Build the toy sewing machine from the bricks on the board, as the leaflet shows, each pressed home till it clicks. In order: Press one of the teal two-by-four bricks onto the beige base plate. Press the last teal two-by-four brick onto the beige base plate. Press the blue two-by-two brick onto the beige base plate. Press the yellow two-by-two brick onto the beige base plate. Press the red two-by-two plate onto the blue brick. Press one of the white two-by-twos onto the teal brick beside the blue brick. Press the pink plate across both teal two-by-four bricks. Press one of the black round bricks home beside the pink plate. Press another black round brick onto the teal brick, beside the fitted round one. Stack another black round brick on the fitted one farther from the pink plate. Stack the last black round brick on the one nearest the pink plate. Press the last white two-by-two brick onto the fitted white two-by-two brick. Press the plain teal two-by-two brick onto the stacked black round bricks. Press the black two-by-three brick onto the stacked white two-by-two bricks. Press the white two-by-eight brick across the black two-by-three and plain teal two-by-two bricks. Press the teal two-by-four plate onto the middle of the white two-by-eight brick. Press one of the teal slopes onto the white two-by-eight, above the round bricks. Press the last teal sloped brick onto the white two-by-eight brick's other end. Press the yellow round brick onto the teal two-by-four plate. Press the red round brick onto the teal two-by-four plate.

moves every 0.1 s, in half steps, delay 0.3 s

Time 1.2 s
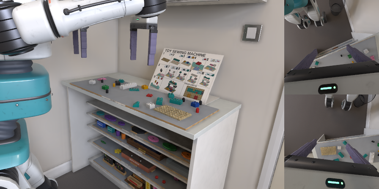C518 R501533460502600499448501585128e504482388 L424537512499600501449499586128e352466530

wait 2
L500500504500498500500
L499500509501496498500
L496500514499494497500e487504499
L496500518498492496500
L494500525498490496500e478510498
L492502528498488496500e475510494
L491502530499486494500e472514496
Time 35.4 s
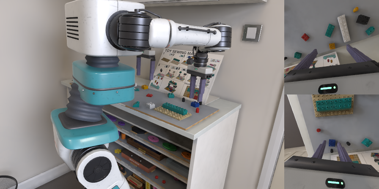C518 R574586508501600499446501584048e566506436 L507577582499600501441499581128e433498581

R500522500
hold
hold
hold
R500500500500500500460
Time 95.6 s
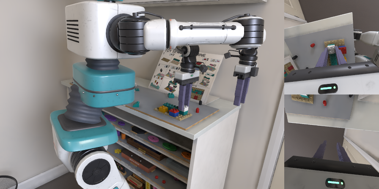C518 R610575470500600498570501571044e575501405 L553588478500600500428500430030e506507535

L499500502500498500514
L499500502500498500509
hold
hold
hold
hold
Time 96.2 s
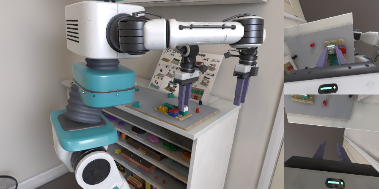C518 R610575470500600498570501571044e575501405 L553588478500600500429500430031e506507535

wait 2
L501492498500500500506
L501482498
L502468501
L496458507
L481460523500494500500
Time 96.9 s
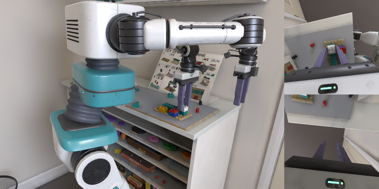C518 R610575470500600498570501571044e575501405 L553587478500600500429500430039e506506535

L465470544500488500500
L452484562499486502500
L440498573501484503500
L437504578501480503500
L437504581499478502500
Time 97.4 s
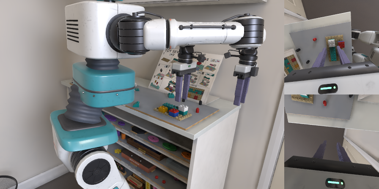C518 R610575470500600498570501571044e575501405 L548577485500600500433500426045e500500546

L437506581500478500500
L437506578502478501500
L435504577501476503500
L435504577501476503500
L433506576501476503500e410496545
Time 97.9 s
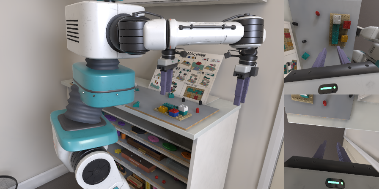C518 R610575470500600498570501571044e575501405 L532578505500600499447499415045e485500563

L433506576501474503500
L435504577502472501500
L437504578502472501500
L437502578501474503500
L437502578501474503500e395502510
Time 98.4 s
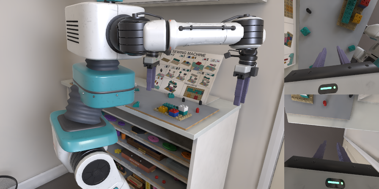C518 R610575470500600498570501571044e574501405 L512579528500600499471499404045e454500579

L437502578502472501500
L437502578502472501500
L437502578500472500500
L438502577500472500500
L439502578501472503500
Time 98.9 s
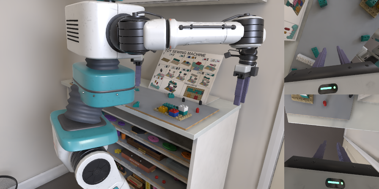C518 R610574470500600498570501571044e575501405 L496580548500600499495499400045e429502581

L440502580501472503500
L438502579502472501500
L437500578502472501500
L437500578502474501500
L436500576502474501500
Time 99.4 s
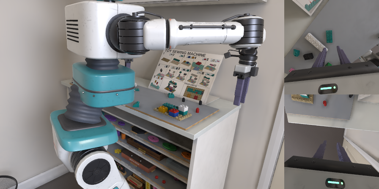C518 R610575470500600498570501571044e575501405 L479580570500600498522498402045e404505575

L436500576502474501500
L438502579502474501500e473510479
L438502579502476501500
L437502578500478500500
R500500500 L437504578500478500500
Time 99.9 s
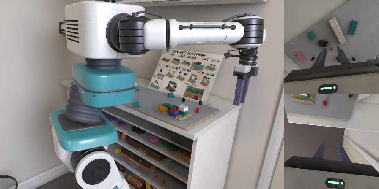C518 R610575470500600498570501571044e575501405 L461580592500600499546499411045e390507567

L439506578502478501500
L440506576502480501500e503504502
L442506574502482501500
L449514567502484501500
L458522556503488502500
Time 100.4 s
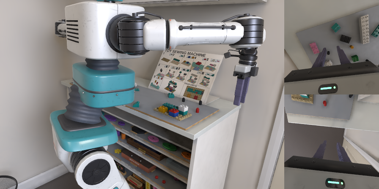C518 R610575470500600498570501571044e575501405 L443581614501600498565498424045e387508564

L473534535503492502500
L489540517502496501500
L499534506
L501524503
hold
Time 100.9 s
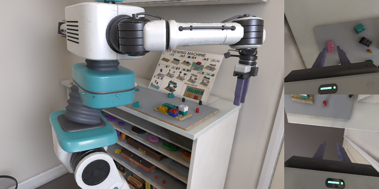C518 R610575470500600498570501571044e574501405 L430587630500600498575499433045e390508567

hold
hold
Re500492500 L498516496501500498500e498484499
L497528493501498498500
L497522493501498498500
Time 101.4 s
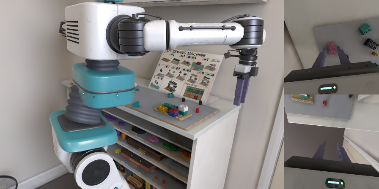C518 R610575470500600498570501571044e574501405 L430592631500600499575499434045e392508568

hold
hold
hold
L500500500500500500460
L500500500500500500460
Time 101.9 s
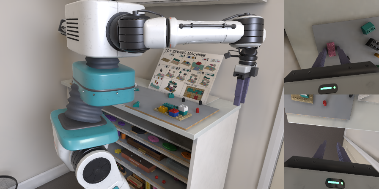C518 R610575470500600498570501571044e575500405 L429596630501600500575499434045e391506568

L500500500500500500460
hold
hold
L500500500500500500469
hold
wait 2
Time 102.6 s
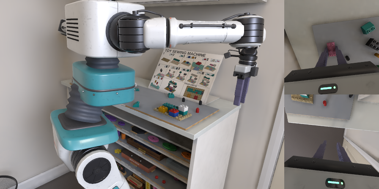C518 R610575470500600498570501571044e575500405 L429596630501600500575499434031e391506568

hold
L499492502
L501482503
L502468501500502500500
L506456494
L519456477500506500500
L537464457499512502500
L552478436499518502500
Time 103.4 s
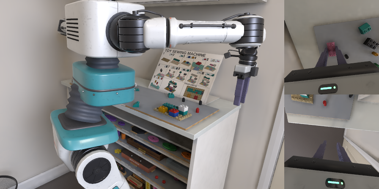C518 R610575470500600498570501571044e575500405 L430591630501600500575499434031e390506567

L560492424498520499500
L563498419498522499500e494504494
L561500418497524501500
L564500417498526499500
L565500418498526499500
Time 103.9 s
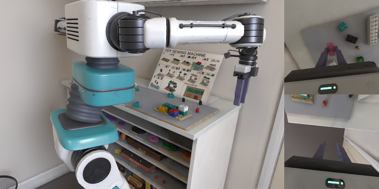C518 R610575470500600498570501571044e575500405 L442584614501600500564500423031e386505564

L567498419498528499500
L567498419497528501500
L563498419497528501500
L562496421498530499500
L563496419498532499500
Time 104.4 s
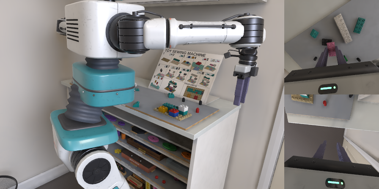C518 R610575470500600498570501571044e575500405 L462583589500600500540500408031e391505567

L564496417498532499500
Re499500502 L564496420498532499500e570494532
L566498421498532499500
Re498500499 L566498421498532499500e591492529
L563496422500532500500
